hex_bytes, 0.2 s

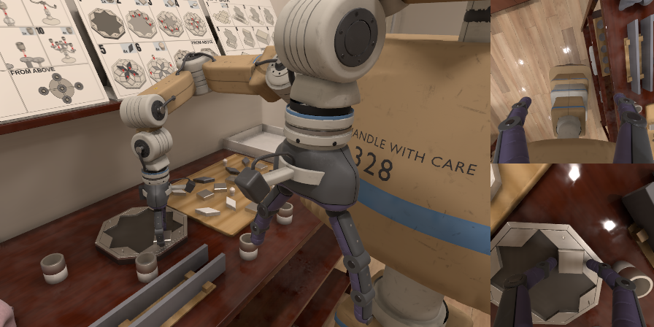R -199 479 661, 0 100 0, 17 0 -99, 46, tips 0 -33 146, 0 30 146. L 66 245 280, 0 100 0, -64 0 77, 126, tips 0 75 146, 0 -74 147. Base. Camera 1276, 0 40 92, 100 -1 0

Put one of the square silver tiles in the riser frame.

7FF8007A38147FC81C9C580080080080080D803800800800800800800000800800800800800800800800800
